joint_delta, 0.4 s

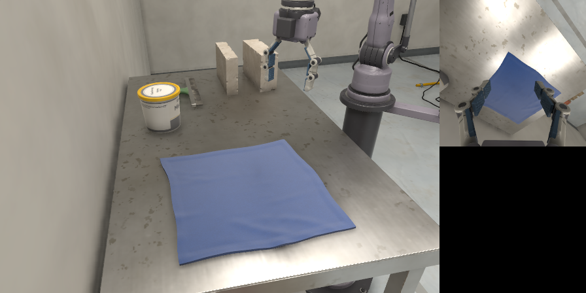R joints 11 10 95 -1 88 -6, 442 -91 183, 4 -2 -100, 8 100 -2, 86. Camera 1103 192 460, -69 -50 -53, -57 82 -3

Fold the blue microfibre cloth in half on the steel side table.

R443620526475455653480
